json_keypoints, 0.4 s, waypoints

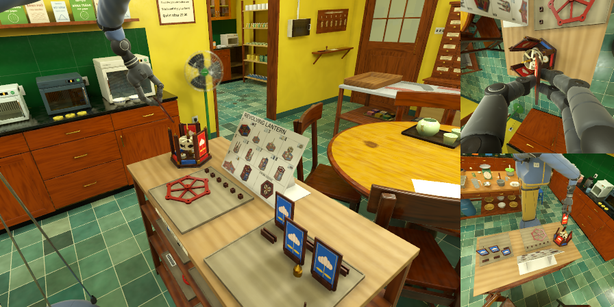R 759 98 351, 39 -6 -92, -91 10 -40, 0, tips 0 -11 176, 15 11 177, -15 11 178. Base. Camera 307 -1088 679, 52 72 -45, 80 -60 -5
{"arm": {"points": [711.7, 104.9, 461.3, 768.0, 97.0, 355.2, 749.8, 99.0, 347.2], "thumb": [0.0, -10.8, 175.7], "index": [15.2, 10.9, 177.5], "middle": [-15.2, 10.5, 177.8]}, "base": [0.0, 0.0, 0.000]}

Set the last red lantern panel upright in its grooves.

{"arm": {"points": [709.3, 111.7, 408.5, 766.7, 104.6, 302.9, 748.5, 106.5, 294.8], "thumb": [0.0, 8.4, 166.2], "index": [15.2, -2.5, 171.5], "middle": [-15.2, -3.7, 171.3]}}
